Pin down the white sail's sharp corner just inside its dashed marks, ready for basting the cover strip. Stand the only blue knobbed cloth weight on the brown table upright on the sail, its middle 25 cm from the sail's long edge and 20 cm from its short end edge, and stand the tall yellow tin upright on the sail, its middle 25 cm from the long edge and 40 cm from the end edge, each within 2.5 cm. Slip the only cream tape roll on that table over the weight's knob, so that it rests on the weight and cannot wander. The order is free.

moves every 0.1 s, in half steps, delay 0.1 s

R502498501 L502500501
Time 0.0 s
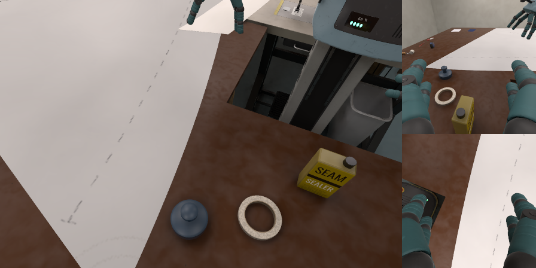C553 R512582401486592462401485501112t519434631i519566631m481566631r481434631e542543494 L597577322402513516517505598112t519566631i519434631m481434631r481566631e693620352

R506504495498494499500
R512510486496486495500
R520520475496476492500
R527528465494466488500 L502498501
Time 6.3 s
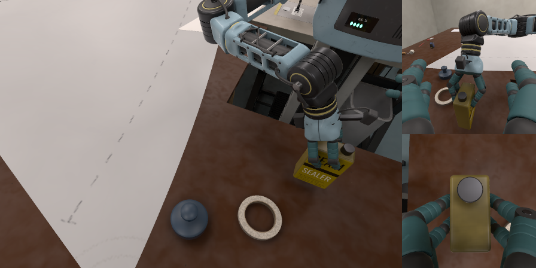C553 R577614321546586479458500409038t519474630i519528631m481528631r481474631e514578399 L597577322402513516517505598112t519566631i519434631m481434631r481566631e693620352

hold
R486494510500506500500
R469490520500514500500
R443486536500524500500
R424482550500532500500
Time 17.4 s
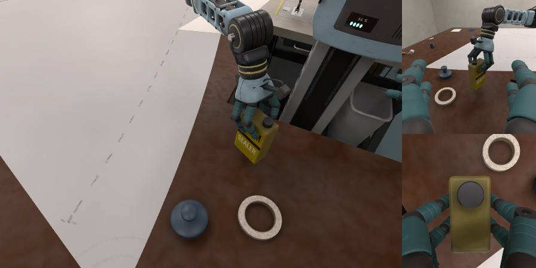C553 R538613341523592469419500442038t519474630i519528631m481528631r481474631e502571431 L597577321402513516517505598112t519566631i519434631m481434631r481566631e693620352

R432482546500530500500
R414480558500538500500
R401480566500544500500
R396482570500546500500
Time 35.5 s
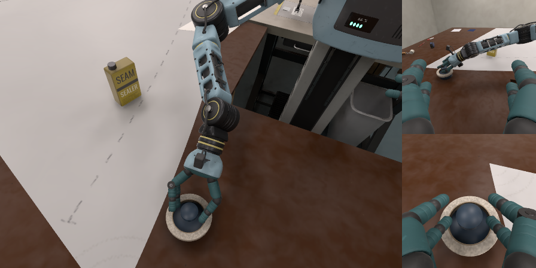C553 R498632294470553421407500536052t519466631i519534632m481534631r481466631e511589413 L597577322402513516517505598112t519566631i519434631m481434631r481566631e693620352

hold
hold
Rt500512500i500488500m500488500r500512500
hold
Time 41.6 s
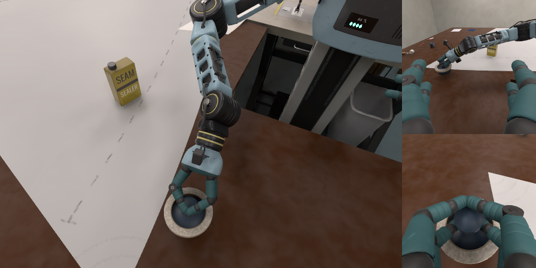C553 R497624292470553421407500536000t519492626i519503624m481515629r481485629e510585413 L597577321402513516517505598112t519566631i519434631m481434631r481566631e693620352

hold
hold
hold
hold
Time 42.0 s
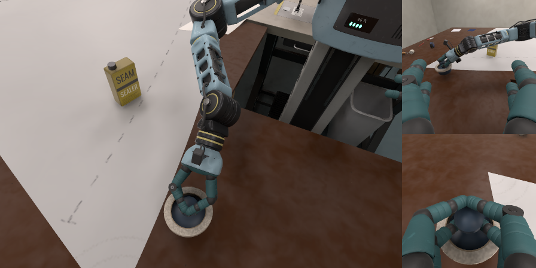C553 R497624292470553421407500536000t519492626i519503624m481515629r481486629e510585413 L597577321402513516517505598112t519566631i519434631m481434631r481566631e693620352

hold
hold
hold
hold
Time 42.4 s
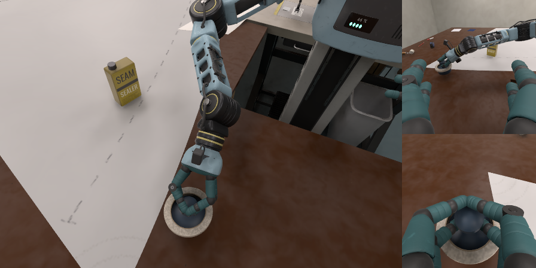C553 R497624292470553421407500536000t519492626i519503624m481515629r481485629e510585413 L597577321402513516517505598112t519566631i519434631m481434631r481566631e693620352

hold
hold
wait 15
R491490513502504501500
R475490526502508501500
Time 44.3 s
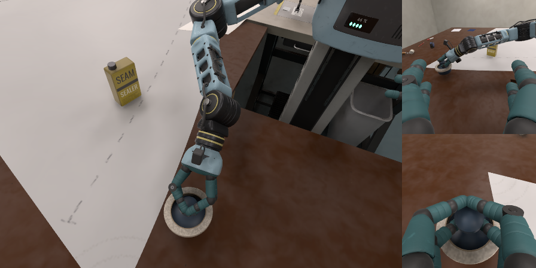C553 R497624292470553421407500536000t519492626i519503624m481515629r481485629e510585413 L597577321402513516517505598112t519566631i519434631m481434631r481566631e693620352

R453488543500512500500
R437488556500516500500
R419486568500520500500
R407488575500522500500e483480546
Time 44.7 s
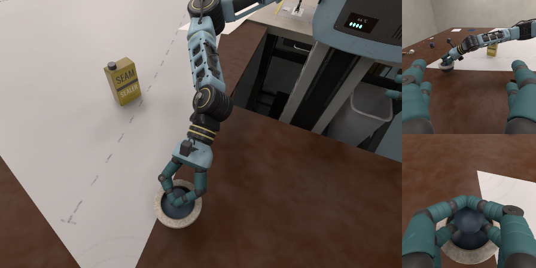C553 R489624298465553423409500542000t519492626i519503624m481515629r481485629e508584418 L597577321402513516517505598112t519566631i519434631m481434631r481566631e693620352

R400486579500524500500
R400486582502526501500
R400486582502526501500
R401486580502526501500
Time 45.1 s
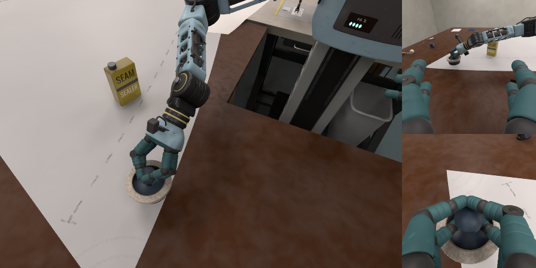C553 R470623312454553429416500554000t519492626i519503624m481515629r481485629e505581427 L597577321402513516517505598112t519566631i519434631m481434631r481566631e693620352

R401484580500524500500
R401486580500524500500e494480527
R400484582500526500500
R401484580502526501500
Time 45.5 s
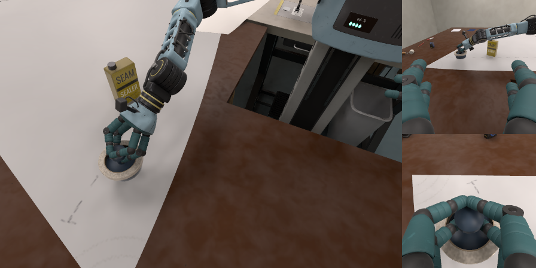C553 R451622326444553437425500566000t519492626i519503624m481515629r481485629e504579434 L597577321402513516517505598112t519566631i519434631m481434631r481566631e693620352

R404490580502526501500
R412498575502524501500
R433516558500518500500
R458534539500512500500
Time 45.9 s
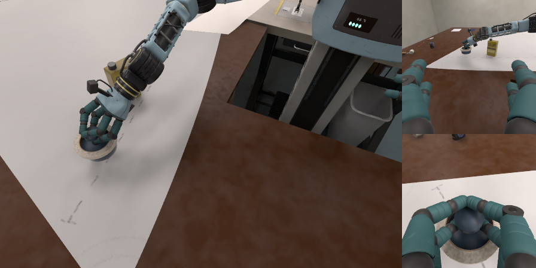C553 R432623340435553446437500577000t519492626i519503624m481515629r481485629e503577437 L597577322402513516517505598112t519566631i519434631m481434631r481566631e693620352

R484540520
R498534511
R507522505
R509516504
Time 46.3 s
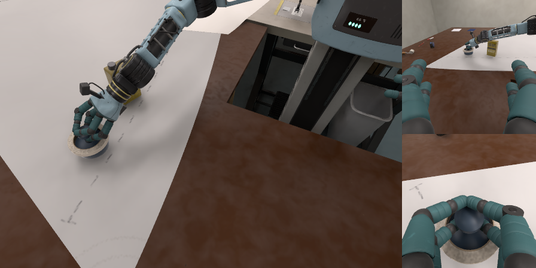C553 R425630345432553450441501581000t519492626i519503624m481515629r481485629e504580435 L597577321402514516517505598112t519566631i519434631m481434631r481566631e693620352

R508506503
hold
hold
R508490503
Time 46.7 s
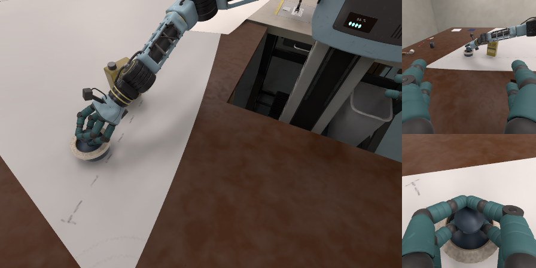C553 R425634345432553450441500581000t519492626i519503624m481515629r481485629e505581434 L597577322402513516517505598112t519566631i519434631m481434631r481566631e693620352

hold
Rt500510495i500484490m500470482
Rt500505498i500492495m500477488r500523488
Rt500501500i500497499m500483492r500517492
Rt500498501i500501501m500488495r500512495
R506490502t500497501i500503502m500490496r500510496
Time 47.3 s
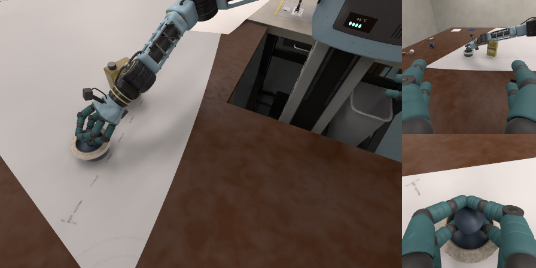C553 R426634345432553450441500581000t519492626i519503624m481516629r481485629e505581434 L597577322402513516517505598112t519566631i519434631m481434631r481566631e693620352

Rt500496502i500505502m500492497r500507497
Rt500492503i500512504m500501500r500499500
Rt500488504i500518505m500508502r500492502
Rt500489503i500516504m500509502r500490502
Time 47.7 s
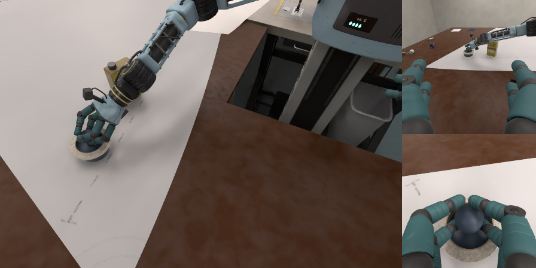C553 R426633345432553450441500581006t519486629i519509627m481516629r481485629e505581434 L597577322402513516517505598112t519566631i519434631m481434631r481566631e693620352

Rt500493501i500511502m500509501r500490501
Rm500506500r500493500
hold
R503500502m500501500r500500499
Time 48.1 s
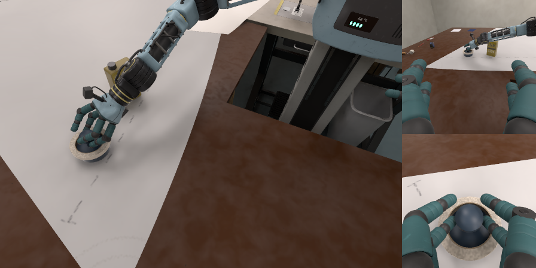C553 R426632345432553450441500581032t519476631i519524631m481526631r481474631e505581434 L597577322402513516517505598112t519566631i519434631m481434631r481566631e693620352

R513496509m500498500r500502500
R528490519t500496500i500504500m500501500r500499500
R542472531t500485500i500515500m500513500r500487500
R550450537501500498500t500474500i500527500m500525500r500475500
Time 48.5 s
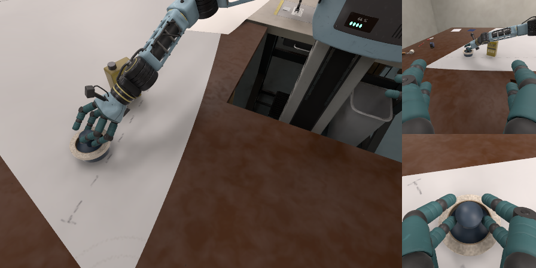C553 R428632346432553450441500581035t519474631i519525631m481527631r481473631e504580437 L597577322402513516517505598112t519566631i519434631m481434631r481566631e693620352

R548420536505500493500t500469500i500534500m500534500r500466500
R543398529509500487500
R536386525511500484500t500487499m500515499r500485499
R533386523512498482500
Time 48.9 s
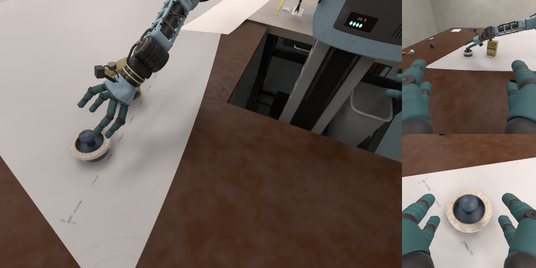C553 R436620353433556451441500581098t519443632i519557632m481557632r481443632e504572447 L597577322402513516517505598112t519566631i519434631m481434631r481566631e693620352

R528402519513498485500
R523424513509498487500t500499500
R514452507
hold
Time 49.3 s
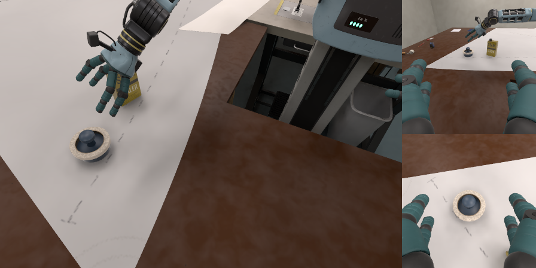C553 R441603356439566455441500581109t519437631i519563631m481563631r481437631e504566451 L597577322402513516517505598112t519566631i519434631m481434631r481566631e693620352

R503492502501500498500
hold
hold
hold
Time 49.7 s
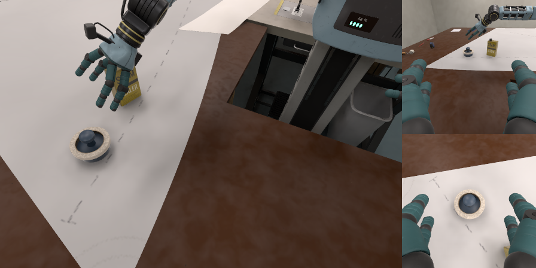C553 R441600356441567456441500580109t519437631i519563631m481563631r481437631e504566451 L597577322402513516517505598112t519566631i519434631m481434631r481566631e693620352

hold
hold
hold
hold
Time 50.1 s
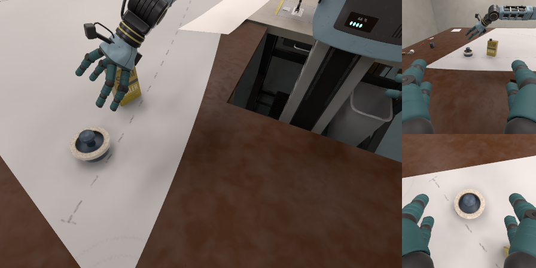C553 R441600356441567456441500580109t519437631i519563631m481563631r481437631e504566451 L597577322402513516517505598112t519566631i519434631m481434631r481566631e693620352

hold
hold
hold
hold
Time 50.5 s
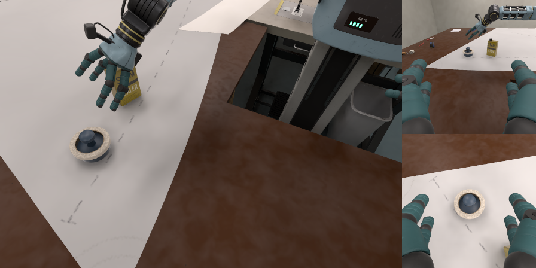C553 R441600356441567456441500580109t519437631i519563631m481563631r481437631e504566451 L597577322402513516517505598112t519566631i519434631m481434631r481566631e693620352

done
